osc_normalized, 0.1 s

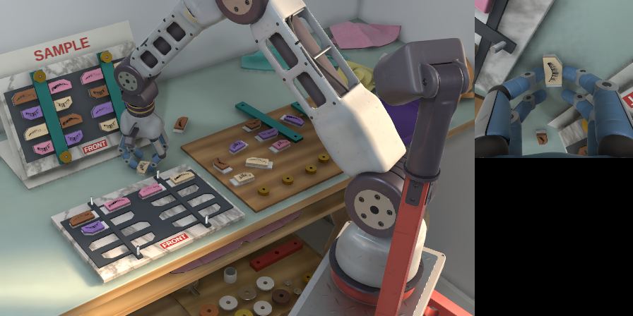R 877 -116 18, 4 -13 -99, 97 26 0, 22, tips 18 -19 147, 18 19 147, -18 18 146, -18 -18 147. Base. Camera 94 1056 1051, 34 -73 -59, -89 -46 5

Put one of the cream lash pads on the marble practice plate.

[0.000, 0.000, 0.000, 0.000, 0.000, 0.000, 0.92, 0.000, 0.022, -0.006, 0.000, -0.030, -0.010, 0.000, -0.032, -0.010, 0.000, 0.029, -0.010, 0.000, 0.000, 0.000]
